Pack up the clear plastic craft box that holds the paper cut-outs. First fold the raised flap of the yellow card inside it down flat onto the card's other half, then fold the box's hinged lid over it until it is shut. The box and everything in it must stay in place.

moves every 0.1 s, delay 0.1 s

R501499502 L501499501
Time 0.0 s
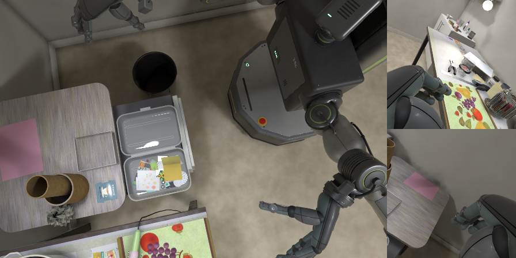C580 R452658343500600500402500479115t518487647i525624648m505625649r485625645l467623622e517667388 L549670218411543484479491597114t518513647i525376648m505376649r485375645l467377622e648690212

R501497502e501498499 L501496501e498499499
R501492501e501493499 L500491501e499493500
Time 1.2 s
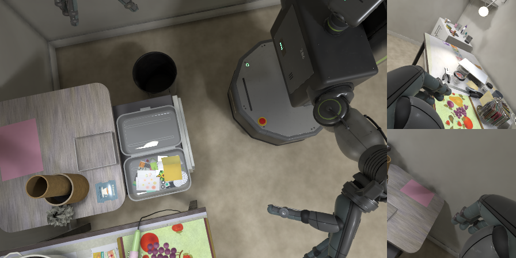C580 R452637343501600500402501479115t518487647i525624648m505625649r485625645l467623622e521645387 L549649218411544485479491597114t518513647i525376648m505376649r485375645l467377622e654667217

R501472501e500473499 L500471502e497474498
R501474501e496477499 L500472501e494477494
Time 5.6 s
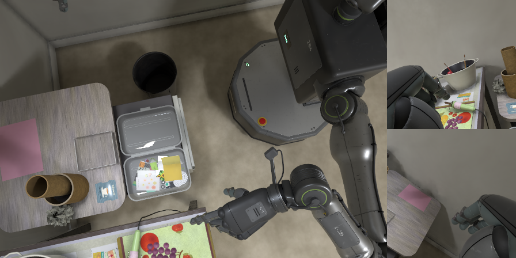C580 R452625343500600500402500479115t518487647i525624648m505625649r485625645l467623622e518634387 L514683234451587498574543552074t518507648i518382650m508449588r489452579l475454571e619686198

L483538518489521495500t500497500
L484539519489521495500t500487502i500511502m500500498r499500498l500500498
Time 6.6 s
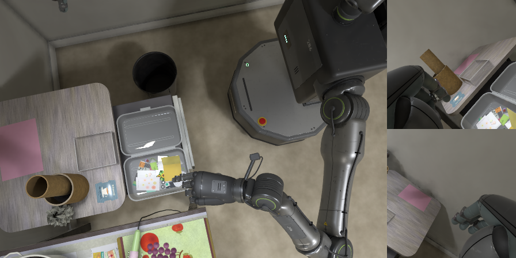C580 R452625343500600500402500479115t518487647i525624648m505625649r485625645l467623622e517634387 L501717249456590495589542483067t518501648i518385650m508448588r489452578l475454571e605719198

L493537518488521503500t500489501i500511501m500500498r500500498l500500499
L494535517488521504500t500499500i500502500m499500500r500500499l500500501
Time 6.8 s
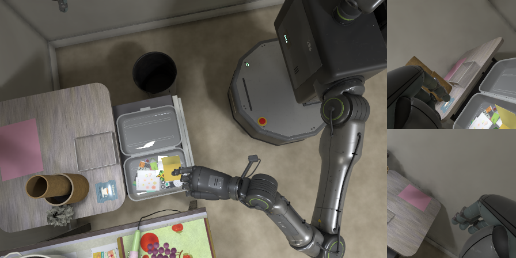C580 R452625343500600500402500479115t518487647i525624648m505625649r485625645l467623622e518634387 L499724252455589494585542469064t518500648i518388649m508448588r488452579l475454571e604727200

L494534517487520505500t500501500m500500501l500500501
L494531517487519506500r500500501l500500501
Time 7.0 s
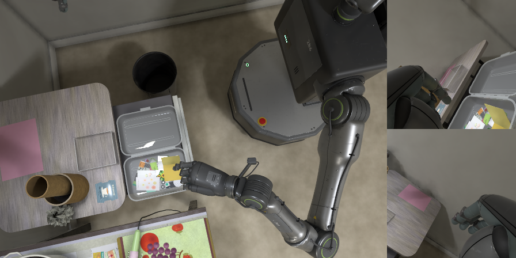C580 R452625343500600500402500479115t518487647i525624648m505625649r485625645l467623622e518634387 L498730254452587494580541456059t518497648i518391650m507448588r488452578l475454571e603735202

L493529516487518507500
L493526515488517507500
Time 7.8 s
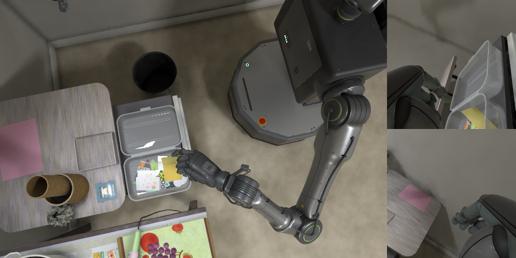C580 R452625343500600500402500479115t518487647i525624648m505625649r485625645l467623622e518634387 L493744262439579492557537427063t518499648i518389649m508448589r488452578l474454571e600756211

hold
hold
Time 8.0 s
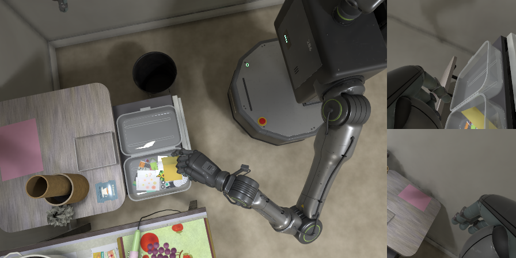C580 R452625343500600500402500479115t518487647i525624648m505625649r485625645l467623622e518634387 L493744262439579492557537426063t518499648i518389649m508448589r488452578l474454571e600756211

L490497503500502502500
L480497504500504504500
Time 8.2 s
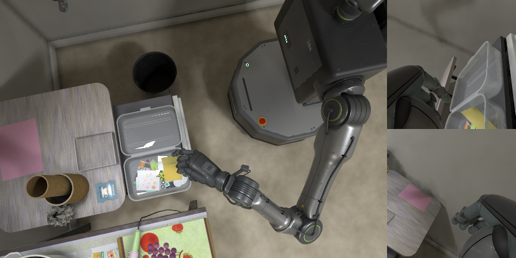C580 R452625343500600500402500479115t518487647i525624648m505625649r485625645l467623622e518634387 L493744262439579493556537426063t518499648i518389649m508448589r488452578l474454571e600755211

L471502505500505505500
L469509504501505504500
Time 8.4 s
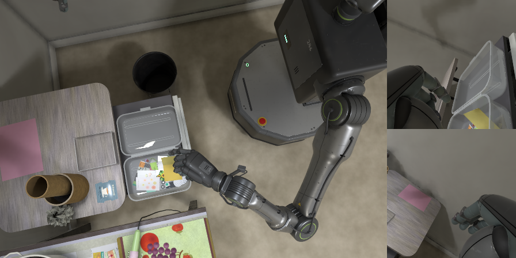C580 R452625343500600500402500479115t518487647i525624648m505625649r485625645l467623622e518634387 L489743262437577494553538425063t518499648i518389649m508448589r488452578l474454571e597757213

L475520503502504502500
L484528500502503499500
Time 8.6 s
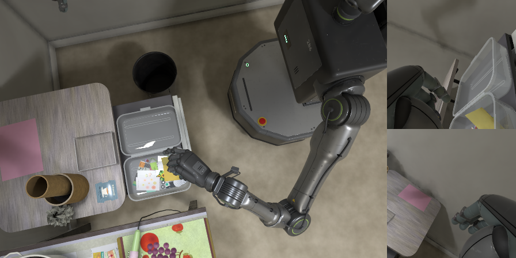C580 R452625343500600500402500479115t518487647i525624648m505625649r485625645l467623622e518634387 L483745263435576497550540423063t518499648i518389649m508448589r488452578l474454571e593761216

L493531499502502497500
L498529498501501496500t500499500i500502500
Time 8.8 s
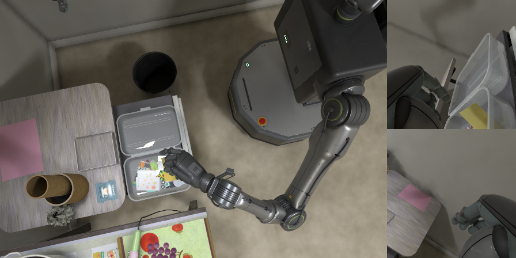C580 R452625343500600500402500479115t518487647i525624648m505625649r485625645l467623622e518634387 L481750263436576499549541423063t518499648i518389649m508448589r488452578l474454571e591766220

L500520498501500496500t500495501i500505501m500500499r500500499l500500499
L501512497501498496500t500498500i500502500r499500500
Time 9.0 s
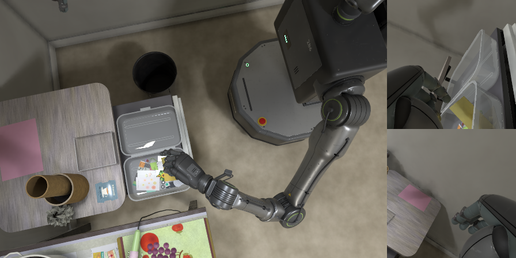C580 R452625343500600500402500479115t518487647i525624648m505625649r485625645l467623622e518634387 L481755263437578500550540423062t518499648i518390649m508448589r488452578l474454571e591769222

L501505496501497496500t500496500i500503500
L501502495502496496500i500503500r500500501l501500500
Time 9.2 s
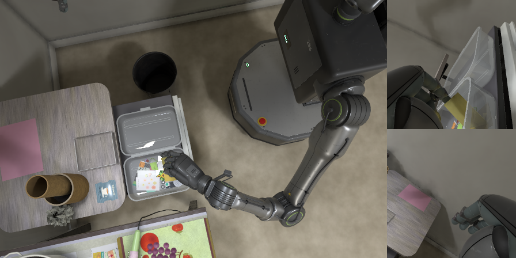C580 R452625343500600500402500479115t518487647i525624648m505625649r485625645l467623622e518634387 L481757262439579500552540424058t518496648i518393649m508448588r488452578l474454571e592770223

L501500494504494497500t501497500i500504500m500500501
L501499493508493498500t501496500i500505500
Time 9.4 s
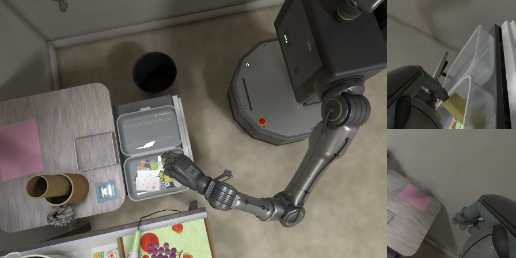C580 R452625343500600500402500479115t518487647i525624648m505625649r485625645l467623622e518634387 L481758261441581500554539426053t517493648i518395650m508448588r488453579l475454571e592770223

L501499491511491497500
L501500490513489496500t501496500i500505500
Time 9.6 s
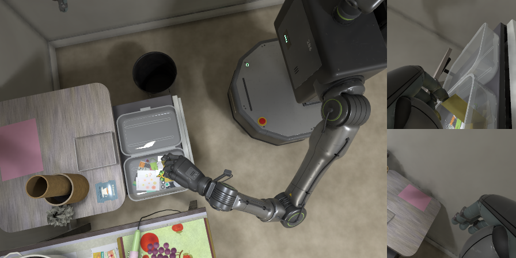C580 R452625343500600500402500479115t518487647i525624648m505625649r485625645l467623622e518634387 L481758260442582501558542430049t517490648i518398649m508448589r488452579l475454571e592769222

L500500492510489495500t501494500i500507500
L500501494504491495500t501496500i500509500
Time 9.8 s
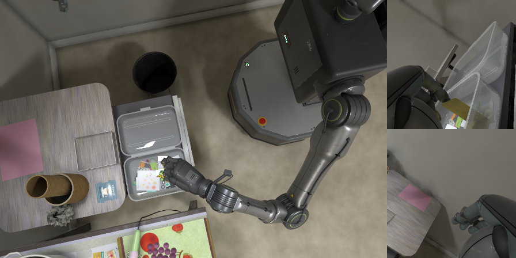C580 R452625343500600500402500479115t518487647i525624648m505625649r485625645l467623622e518634387 L481758258444583503563545437044t517486648i518401649m508448589r488452579l475454571e594768221

L499499496494496495500t501495500i500510500
L500498498485500496500i500505500
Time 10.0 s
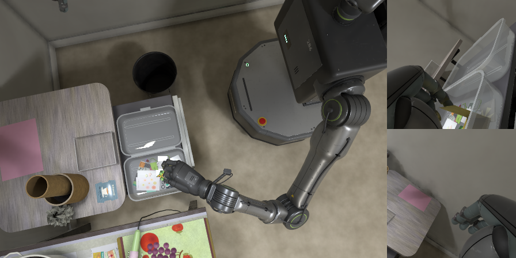C580 R452625343500600500402500479115t518487647i525624648m505625649r485625645l467623622e518634387 L481758257447585502568544441037t517482648i518407649m508448589r488452579l475454571e594768221

L502497498479503496500t500497500i500505500
L504498498477504496500t500496500
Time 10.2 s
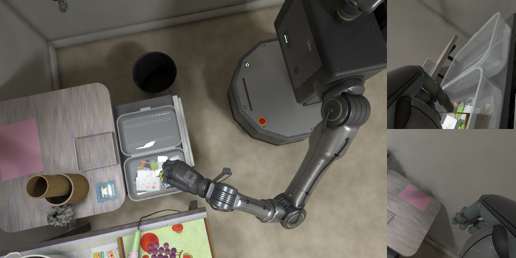C580 R452625343500600500402500479115t518487647i525624648m505625649r485625645l467623622e518634387 L481758256449586495568537437033t518480648i518410649m508448589r488452579l475454571e592768221

L504500497477505496500t500496500
L503502497477506495500t501500500i500502500
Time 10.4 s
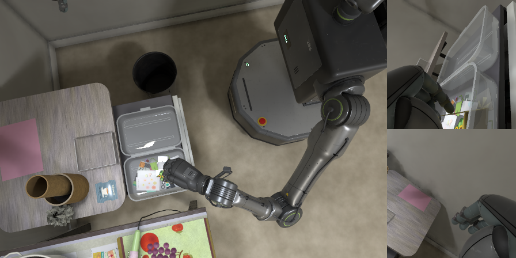C580 R452625343500600500402500479115t518487647i525624648m505625649r485625645l467623622e518634387 L482758255451585484567526431029t518478648i518413649m508448589r488452579l475454571e588768222

L502503498477507495500t501487498i501515497m500500498r500499498l500500499
L500504499477507495500t500499500i500501500m499500500r500499500l500500501
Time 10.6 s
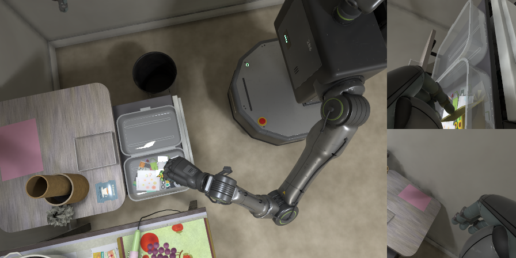C580 R452625343500600500402500479115t518487647i525624648m505625649r485625645l467623622e518634387 L482759254452584475565515426028t518477648i518414649m508448589r488452579l475454571e585768224

L499504500479508495500t499500500l500500501
L499505501481508495500t500504501m500500501r500500501
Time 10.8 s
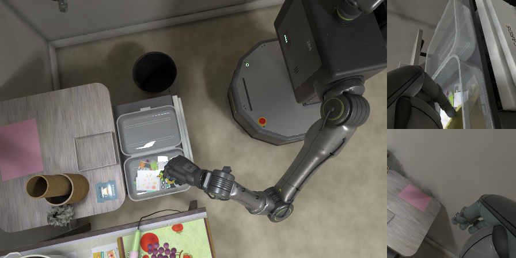C580 R452625343500600500402500479115t518487647i525624648m505625649r485625645l467623622e518634387 L482760253453581466562503422021t518472648i519419649m507448588r488452578l475454571e581769227

L499505501483507496500
L500505502486506497500l500500499
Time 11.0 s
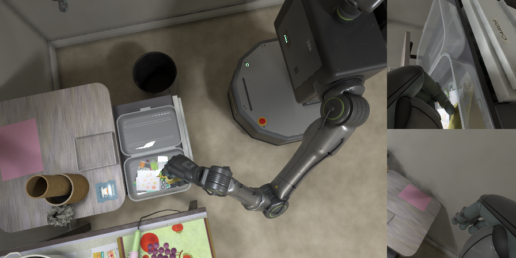C580 R452625343500600500402500479115t518487647i525624648m505625649r485625645l467623622e518634387 L482761253453578459558493419025t518475648i518415649m507448589r488452579l475454571e577770230

L501503501491504498500
hold
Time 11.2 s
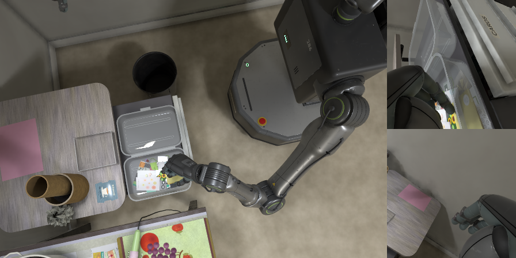C580 R452625343500600500402500479115t518487647i525624648m505625649r485625645l467623622e518634387 L482762253453576455555486418025t518475648i518415649m507448589r488452579l474454571e575772233

hold
Li500499500
